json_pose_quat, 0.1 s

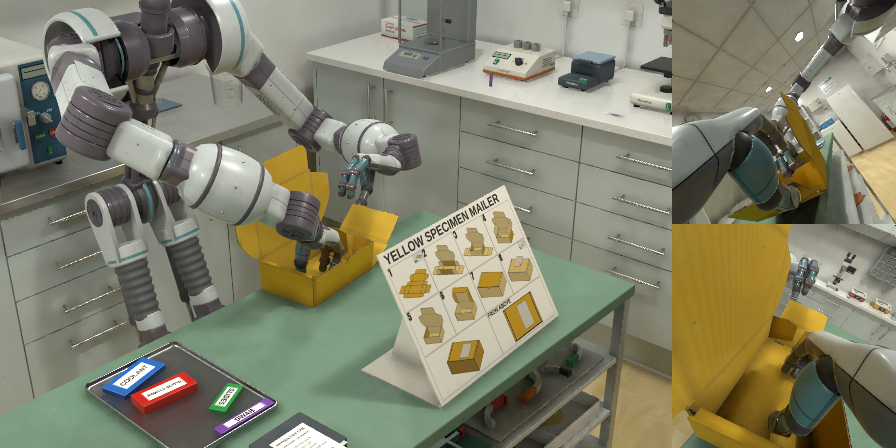R 617 -25 905, -18 1 -98, -13 99 4, 70, tips 22 13 153, 30 103 155, 6 104 155. L 525 203 990, 18 -76 -62, -14 60 -79, 67, tips 21 -14 153, 30 -101 155, 6 -101 154. Base. Camera 1962 -1328 1905, -63 65 -42, 72 69 -2
{"right": {"position": [0.617, -0.025, 0.905], "rotation": [0.092, 0.066, -0.994, -0.012], "gripper": 0.070, "thumb": [0.022, 0.013, 0.153], "index": [0.030, 0.103, 0.155], "middle": [0.006, 0.104, 0.155]}, "left": {"position": [0.525, 0.203, 0.990], "rotation": [0.052, -0.104, 0.894, -0.434], "gripper": 0.067, "thumb": [0.021, -0.014, 0.153], "index": [0.030, -0.101, 0.155], "middle": [0.006, -0.101, 0.154]}, "base": [0.000, 0.000, 0.000]}

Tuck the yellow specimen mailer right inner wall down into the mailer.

{"right": {"position": [0.616, -0.026, 0.898], "rotation": [0.096, 0.065, -0.993, -0.002], "gripper": 0.073, "middle": [0.005, 0.110, 0.156]}, "left": {"position": [0.528, 0.195, 1.002], "rotation": [0.052, -0.104, 0.893, -0.435], "gripper": 0.066, "thumb": [0.021, -0.015, 0.153]}}
